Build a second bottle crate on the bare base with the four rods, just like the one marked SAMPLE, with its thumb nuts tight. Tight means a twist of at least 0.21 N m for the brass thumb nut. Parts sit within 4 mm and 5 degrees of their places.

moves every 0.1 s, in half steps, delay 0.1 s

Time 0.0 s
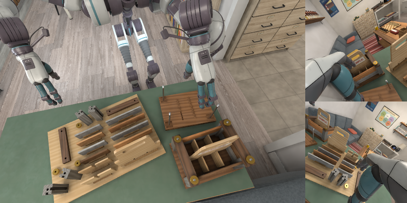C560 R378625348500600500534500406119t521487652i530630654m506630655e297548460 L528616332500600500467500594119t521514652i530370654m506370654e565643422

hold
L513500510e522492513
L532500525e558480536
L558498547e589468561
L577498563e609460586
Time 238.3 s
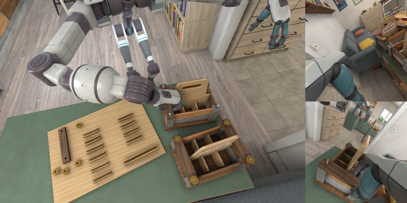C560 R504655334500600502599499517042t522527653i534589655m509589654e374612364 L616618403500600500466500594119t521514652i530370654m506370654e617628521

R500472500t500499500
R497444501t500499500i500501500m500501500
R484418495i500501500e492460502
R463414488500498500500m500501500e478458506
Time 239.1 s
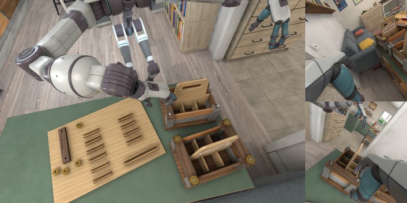C560 R489637330501600501598499519053t521521653i534594655m509595655e364605366 L616618404500600500466500594119t521514652i530370654m506370654e618628521

R379526462501492503500e430520529
R381528461499492502500e435516529
R380532460499494502500e440512528
R378534459501494503500t500499500e444514530
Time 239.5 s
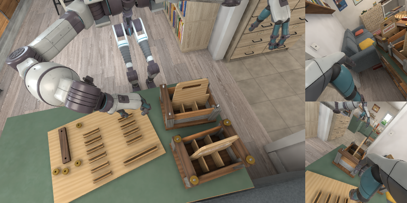C560 R462642321501600500597499525054t521521653i534595655m509595655e347609373 L616618403500600500466500594119t521514652i530370654m506370654e617628522

R378532459502494501500e448512530
R380532460502492501500e457514526
R381534461501492503500e463512525
R386534462499494502500e466508522
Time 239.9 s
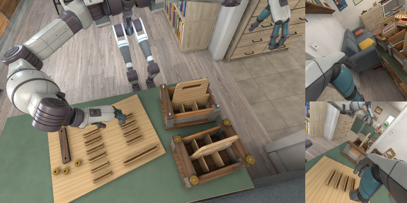C560 R435649313501600501595499530055t521520653i534595655m509595655e336612379 L616618403500600500466500594119t521514652i530370654m506370654e617628521

R388534463499494502500e469506521
R391534465499494502500e477508516
R393534466501494503500e483506513
R397536466501494503500e491506508
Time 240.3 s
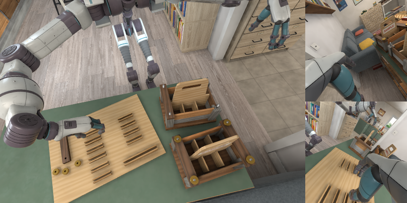C560 R411656305501600500594499534055t521520653i534595655m509595655e329614384 L616618403500600500466500594119t521514652i530370654m506370654e618628521

R401538468498494503500e493506505
R405538468498494503500
R410538468499494502500
R415540471i500501500m500501500
